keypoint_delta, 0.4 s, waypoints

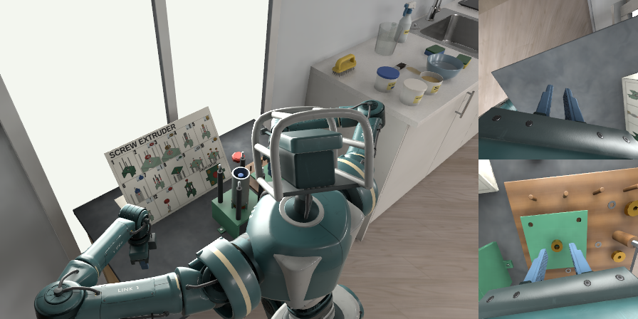R 160 1031 1063, 0 100 2, 67 -1 74, 42. L -259 1006 636, 0 100 1, -13 -1 99, 22. Base. Camera 1090, 1 68 73, 100 -2 0

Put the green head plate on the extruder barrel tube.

R497524500500500498500501498 L500500500 B500500500
